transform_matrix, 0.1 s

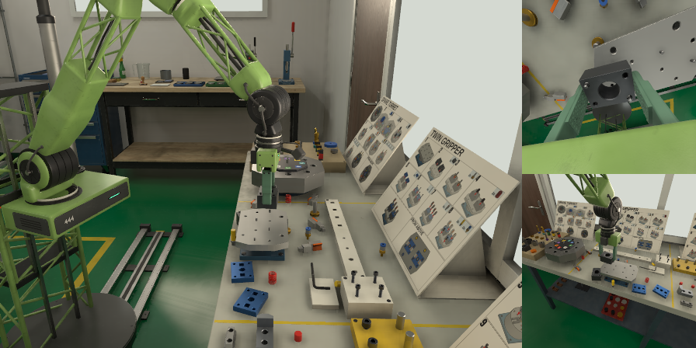R 813 27 112, 0 1 -100, 25 -97 -1, 66. Camera 1154 -875 535, -35 87 -35, 93 37 0
matrix: 0.969 0.247 -0.001 0.813 0.247 -0.969 0.005 0.027 0.000 -0.005 -1.000 0.112; gripper: 0.066

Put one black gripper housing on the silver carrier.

matrix: 0.944 0.331 0.002 0.811 0.331 -0.944 -0.003 0.005 0.001 0.003 -1.000 0.099; gripper: 0.057
